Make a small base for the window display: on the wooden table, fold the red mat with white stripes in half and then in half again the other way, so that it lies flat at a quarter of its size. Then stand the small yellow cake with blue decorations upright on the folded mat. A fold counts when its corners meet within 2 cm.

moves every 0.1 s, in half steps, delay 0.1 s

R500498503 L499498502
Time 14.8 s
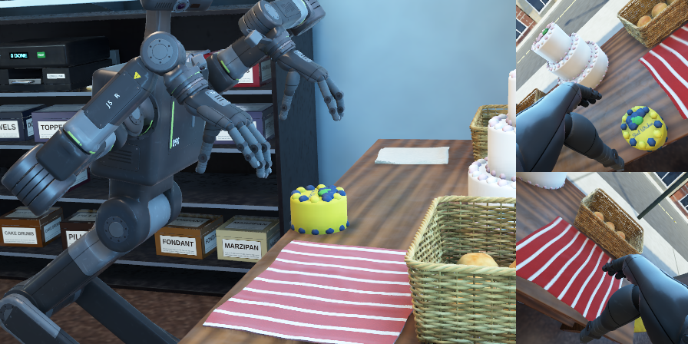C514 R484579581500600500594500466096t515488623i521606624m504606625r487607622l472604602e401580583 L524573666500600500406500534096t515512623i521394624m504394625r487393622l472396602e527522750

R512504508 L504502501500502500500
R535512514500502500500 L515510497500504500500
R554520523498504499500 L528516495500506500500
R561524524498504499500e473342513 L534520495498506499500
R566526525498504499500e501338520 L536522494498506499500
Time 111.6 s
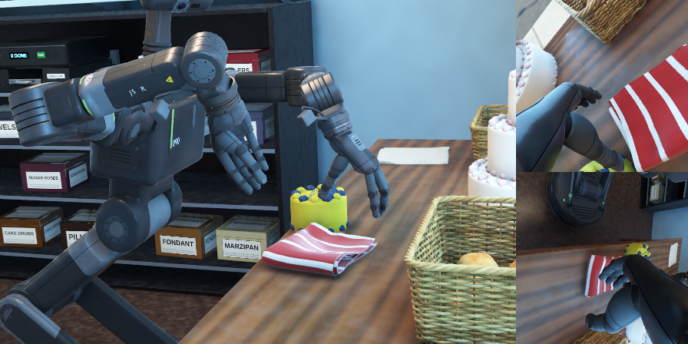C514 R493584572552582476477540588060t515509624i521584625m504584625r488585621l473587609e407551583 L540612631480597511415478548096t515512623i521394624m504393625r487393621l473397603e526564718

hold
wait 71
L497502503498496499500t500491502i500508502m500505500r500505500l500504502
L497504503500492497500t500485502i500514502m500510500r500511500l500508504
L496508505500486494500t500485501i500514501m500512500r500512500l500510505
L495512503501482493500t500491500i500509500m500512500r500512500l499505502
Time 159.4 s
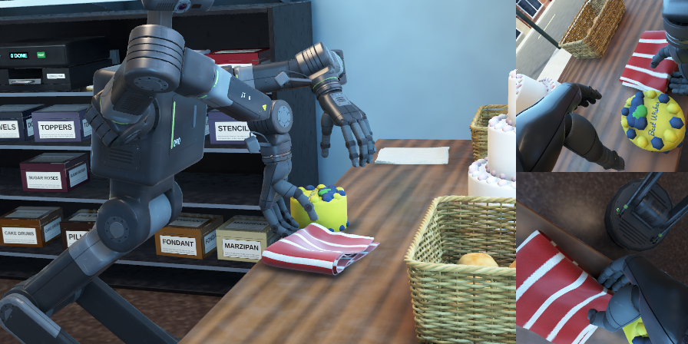C514 R516622630564571471436571529046t515516624i521577625m504578625r488578621l473580609e453533595 L540597666500600500450500587096t516512623i521394624m504394625r487393622l472397603e542560765

R517498496
R510498498
R503498500
hold
hold
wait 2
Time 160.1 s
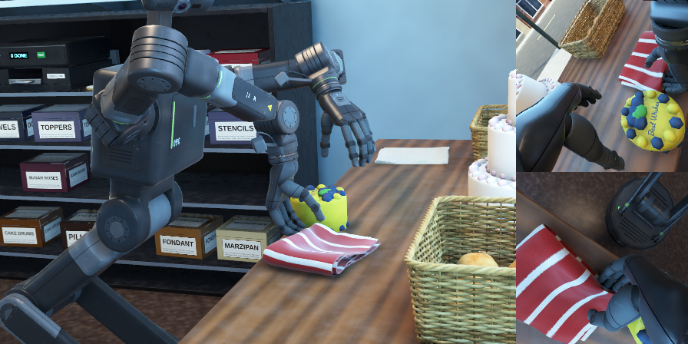C514 R518622629564571471436571529046t515516624i521577625m504577625r488578621l473580609e454533595 L540596667500600500450500587096t516512623i521394624m504394625r487393622l472397603e542560765

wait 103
R499500502500500503500t500505500i500495500m500495500r500495500l500494500
R497502503502500504500
R497502503503500505500i500495500m500495500r500495500l500494500
R497502503503500505500t500504500i500496500m500495500r500495500l500495500
R497502503502500504500i500496500m500495500r500495500l500495500
R497502503502500504500t500503500i500496500m500495500r500495500l500495500
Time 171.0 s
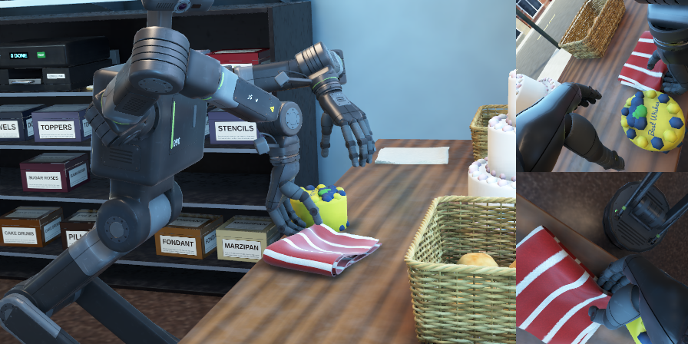C514 R518623629562574472433568531034t515522624i521571625m504571625r488572621l472572609e455534595 L540596667500600500450500587096t516512623i521394624m504394625r487393622l472397603e542560765

R497502503503500505500t500504500i500496500m500495500r500495500l500495500
R497502503502500504500t500504500i500496500m500495500r500495500l500495500
R496502502500500503500t500504500i500496500m500495500r500495500l500495500
R495502503t500504500i500496500m500495500r500495500l500495500
R495502503t500504500i500495500m500495500r500495500l500495500
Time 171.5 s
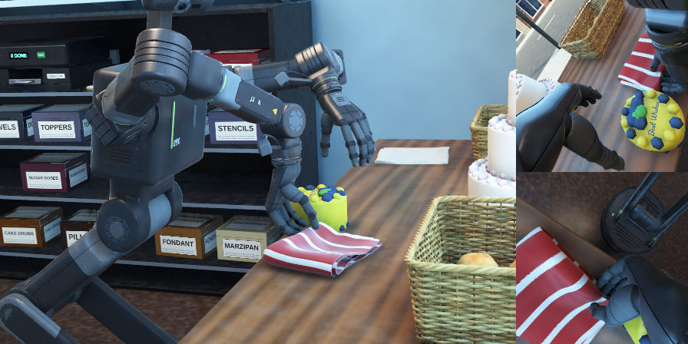C514 R517624629559576473431565532022t515527624i521565625m504563625r488563622l472564609e456534595 L540596667500600500450500587096t516512623i521394624m504394625r487393622l472397603e542560765

R495502503t500504500i500495500m500495500r500495500l500495500
R495502503t500504500i500495500m500495500r500495500l500495500
R495502503t500505500i500495500m500495500r500495500l500495500
R495502503t500505500i500495500m500495500r500495500l500495500
R496500505t500505500i500495500m500495500r500495500l500495500
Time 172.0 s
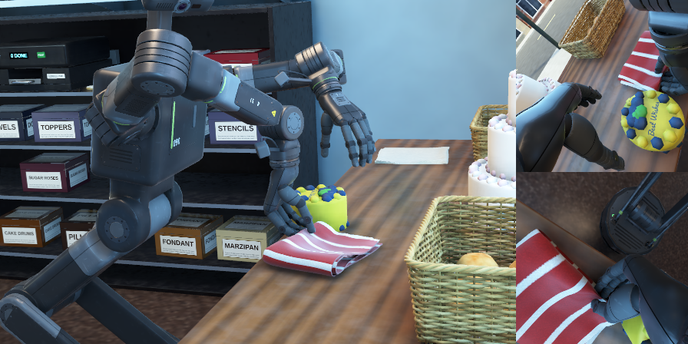C514 R516625629559576473430564532008t515533624i521558625m504555626r488556622l472556609e456535595 L540596667500600500450500587096t516512623i521394624m504394625r487393622l472397603e542560765

R496500505t500505500i500494500m500494500r500495500l501495500
Rt499506500i500494500m500494500r500495500l501496500
R499498502t500507499i500493498m500495499r500496500
Rt500512496i500492497m500495497
Rt503531487i498484493m501490494
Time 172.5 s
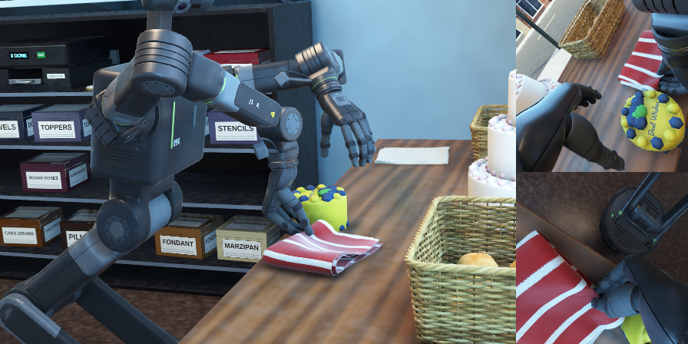C514 R515626630559576473430564532000t515535626i521551626m504550627r487548622l473549609e456535595 L540596667500600500450500587096t516512623i521394624m504394625r487393622l472397603e542560765

R499496502t506546475i497477488m502486492
R500486500498500496500t506550469i495475486m502486491
R498476499495500490500t506549470m502487492
R497474500494500489500i495473485
R497476500495500490500
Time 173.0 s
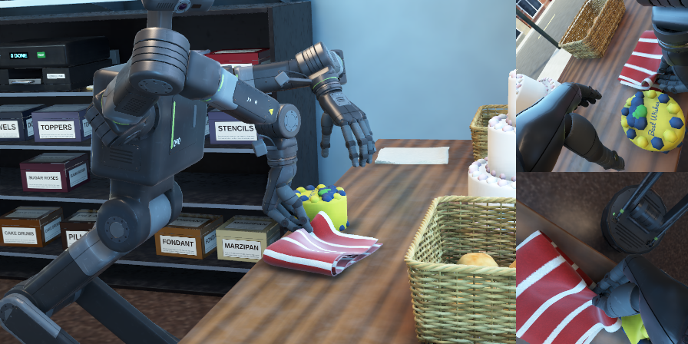C514 R516623629561574472433567531000t515538625i522551626m504547625r487547622l473549609e455533595 L540596666500600500450500587096t516512623i521394624m504394625r487393622l472397603e542560765

R499484502
R500492503500500497500
hold
hold
hold
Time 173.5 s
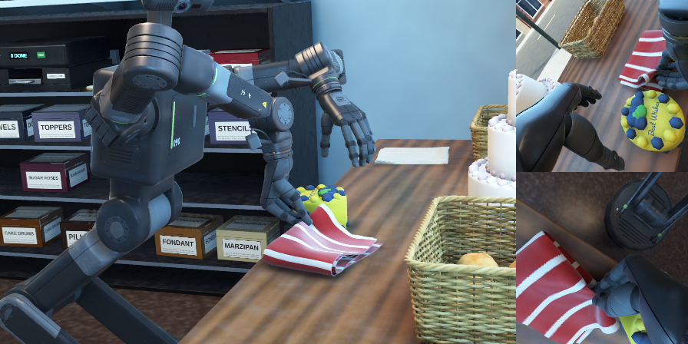C514 R516620629564571471436571530000t515539625i522551626m504547625r487547622l473549609e453532595 L540596667500600500450500587096t516512623i521394624m504394625r487393622l472397603e542560765

hold
hold
hold
hold
R499498502
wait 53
R501480496501504496500
R504462490504508490500
R503456487509512481500
R502460486512516476500
R499466483514520475500
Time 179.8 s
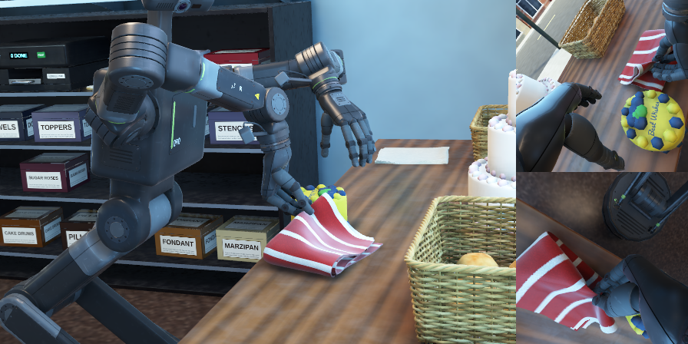C514 R517613627569566469445575537000t515539625i522551626m504547625r487547622l473549609e446531593 L540596667500600500450500587096t516512623i521394624m504394625r487393622l472397603e542560765

R496470480515520476500
R492476482520520477500e437540472
R490480481521520479500
R489484480521518481500
R489484480523518483500
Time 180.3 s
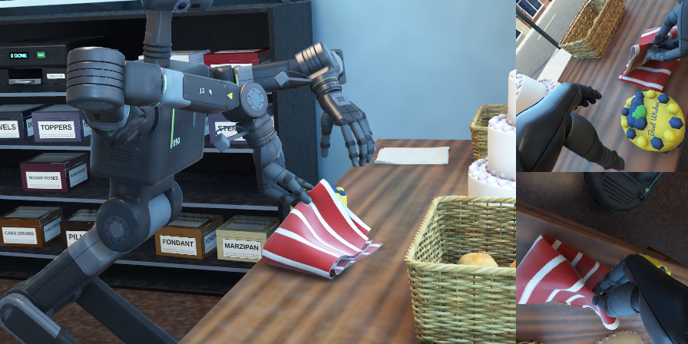C514 R516607621575556466469576558000t515539625i522551626m504548625r487547622l473549609e429539586 L540596666500600500450500587096t516512623i521394624m504394625r487393622l472397603e542560765

R487484481524520481500
R487484481524520481500
R487484481523518483500
R490484481522516484500
R492488485517514486500
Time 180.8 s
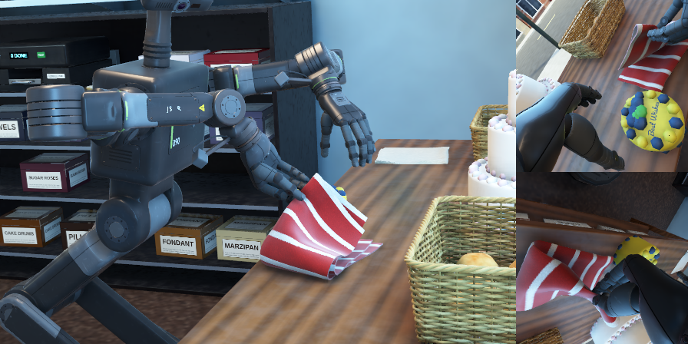C514 R513603615578552465492564576000t515539625i522551626m504548625r487547622l473549609e412551582 L540596666500600500450500587096t516512623i521394624m504394625r487393622l472397603e542560765

R494490492512510489500
R497494497507506495500
R499496502
hold
hold
hold
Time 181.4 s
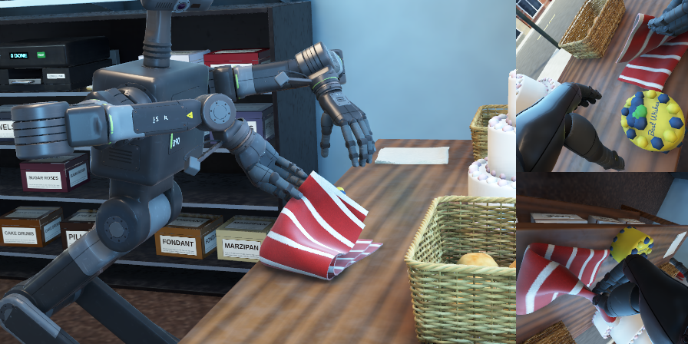C514 R512602613579550464501558582000t515539625i522551626m504548625r487547622l473549609e406558582 L540596667500600500450500587096t516512623i521394624m504394625r487393622l472397603e542560765

hold
hold
hold
hold
hold
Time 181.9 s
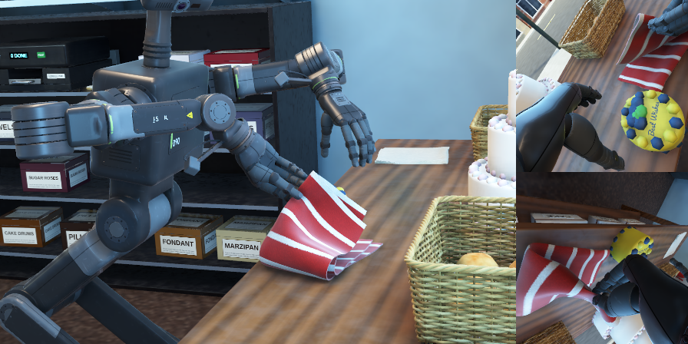C514 R512602613579550464501558582000t515539625i522551626m504548625r487547622l473549609e406558582 L540596666500600500450500587096t516512623i521394624m504394625r487393622l472397603e542560765

R497496503
hold
hold
hold
hold
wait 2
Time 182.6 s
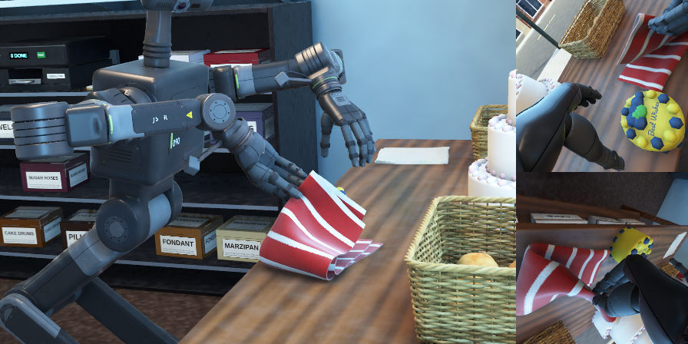C514 R512602613579550464501558582000t515539625i522551626m504548625r487547622l473549609e406558582 L540596666500600500450500587096t516512623i521394624m504394625r487393622l472397603e542560765

hold
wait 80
R494496495505504497500
R489494485514508493500
R484492476520512489500
R479490472525516487500
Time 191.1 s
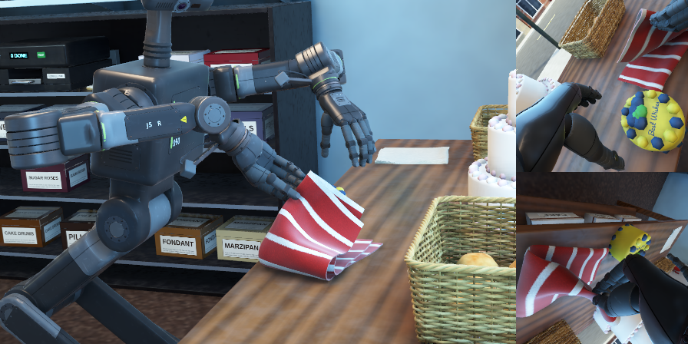C514 R510601611579550464505552585000t515539625i522551626m504548626r487547622l473549609e402562582 L540596667500600500450500587096t516512623i521394624m504394625r487393622l472397603e542560765

R478490468527518484500
R479490466529518485500
R479490466529518485500
R479490466529518485500e458560530
R478492468526518485500i495472485e463554531
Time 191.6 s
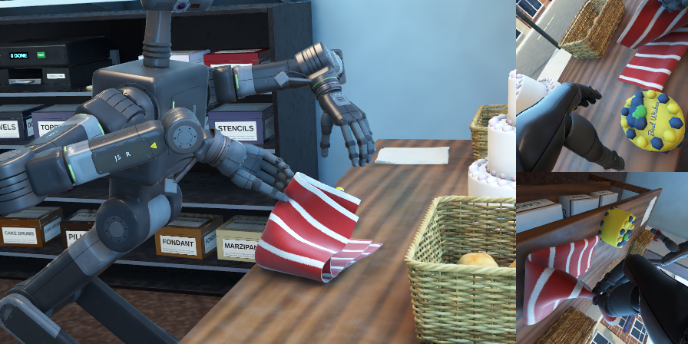C514 R505599602580548464525527593000t515539625i522551626m504548626r487547622l473549609e389581588 L540596666500600500450500587096t516512623i521394624m504394625r487393622l472397603e542560765

R478492468526518485500
R478492468527518487500
R479494466530518486500t507547471
R476498466529518488500
R476502466529518488500 L497498500
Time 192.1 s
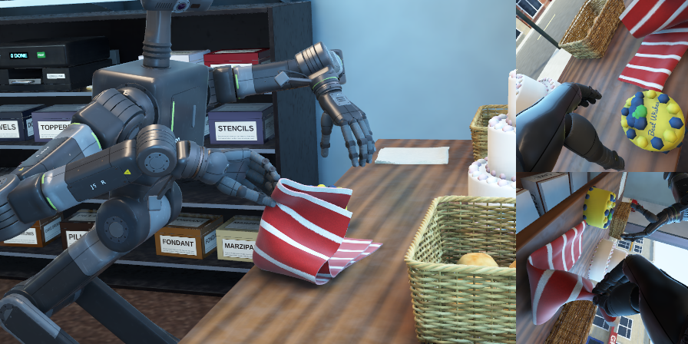C514 R499598592580548464542498591000t515540625i522551626m504548626r487547622l473549609e381594596 L540596666500600500450500587096t516512623i521394624m504394625r487393622l472397603e542560765

R478504468530518489500 L490498481497492497500
R478506468529518491500e482530530 L481498460495484496500
R476508466529518491500 L470498434492474493500
R476508466529518491500 L464498419491466492500
R476506466529520491500t507546470 L461498411489464491500
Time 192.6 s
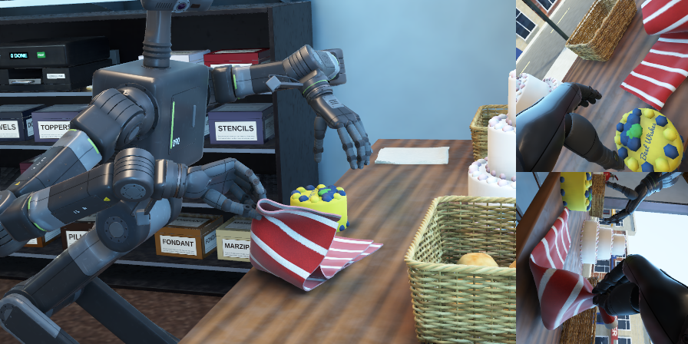C514 R493600583579550464555471578000t515540625i522551626m504548626r487547622l473549609e376604605 L535596656503600496438505579096t516512623i521394624m504394625r487393622l472397603e541559756

R479506469528518492500 L461500411491464489500
R483504477522514493500 L459508412491464489500
R489502485515508495500 L461522416491466492500
R494500495507504498500 L474556438492476493500
R499498502 L487586463495486496500
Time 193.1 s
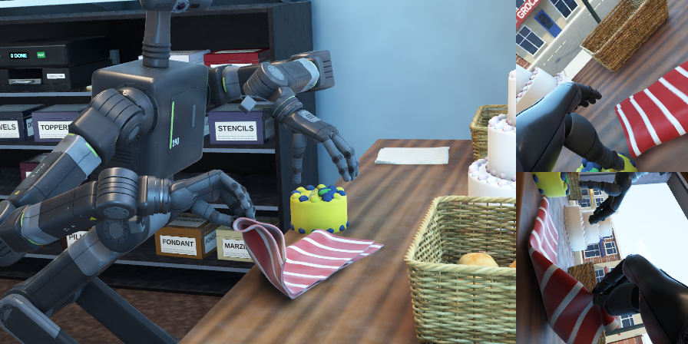C514 R489602576577553465561452563000t515540625i522551626m504548626r487547622l473549609e374611611 L526600632513599492418515555096t516512623i521394624m504394625r487393622l472397603e531557726

L496596483
L500588494e493568486
L500570500e495572493
L499548502e494552495
L499520502498500499500
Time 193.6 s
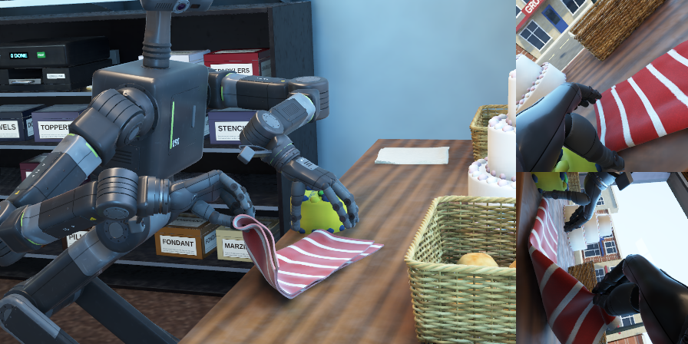C514 R489602576577553465561453563000t515540625i522551626m504548626r487547622l473549609e374611611 L525622628514599491416517551096t516512623i521394624m504394625r487393622l472397603e527572719

L499506502
hold
hold
hold
L500498503
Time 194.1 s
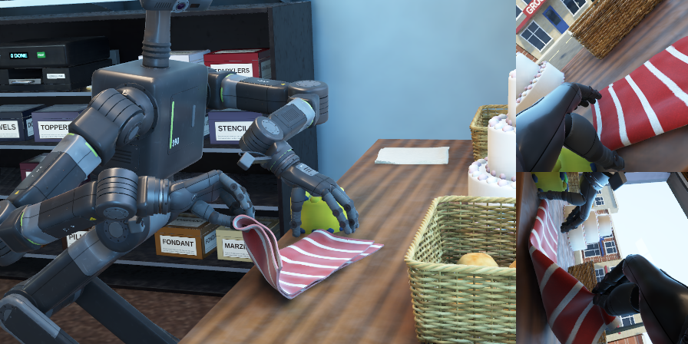C514 R489602576577553465561453563000t515540625i522551626m504548626r487547622l473549609e374611611 L525624628515598491416518551096t516512623i521394624m504394625r487393622l472397603e527574719

hold
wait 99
L507500498
L515502492
L515500492
L511498494
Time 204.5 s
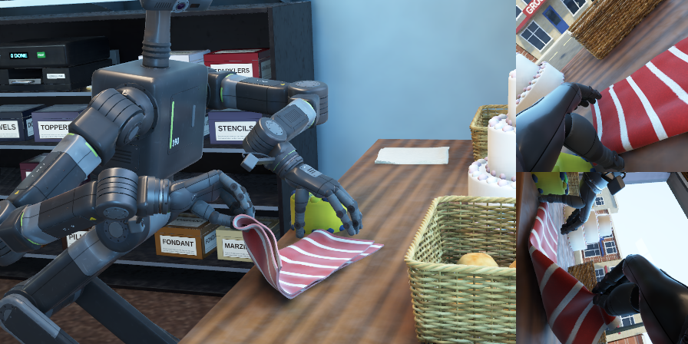C514 R489602576577553465561453563000t515540625i522551626m504548626r487547622l473549609e374611611 L527625627515598491416517551096t516512623i521394624m504394625r487393622l472397603e527574719

L510498495
L510498495
L510498495
L510498495
hold
